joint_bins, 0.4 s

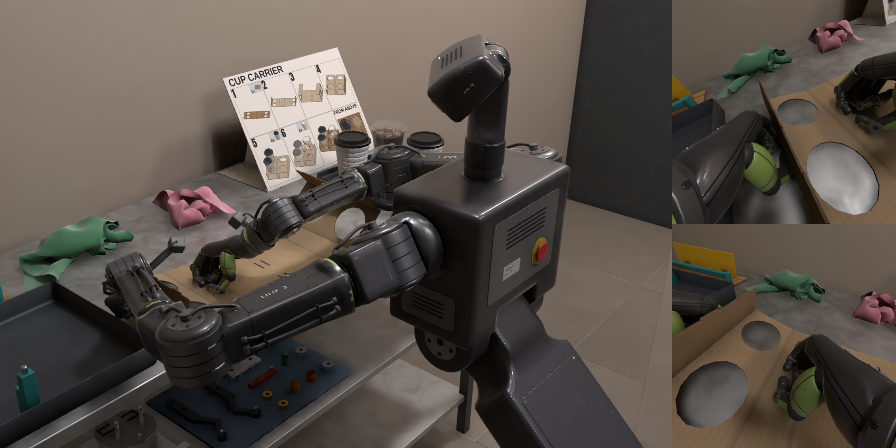R joints 79 -1 -93 83 36 -58 107, 502 214 -2, 2 51 -86, 100 4 5, 2, tips 19 35 104, 18 60 107, 6 43 74, -10 40 66, -21 39 59. L joints 58 75 -65 97 94 -41 16, 507 337 -4, -1 -39 -92, -99 11 -4, 0, tips 18 -36 105, 18 -58 107, 6 -43 72, -10 -40 64, -21 -39 58. Torso joints 305. Base. Camera -650 1088 842, 61 -66 -44, -74 -67 0

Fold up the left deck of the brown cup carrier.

128 129 128 129 128 128 128 0 128 130 128 128 126 127 128 128 125 128 128 125 129 128 126 139 127 134 139 126 114 146 9 127 131 129 128 125 130 128 128 130 128 128 129 128 128 128 128 128 128 128
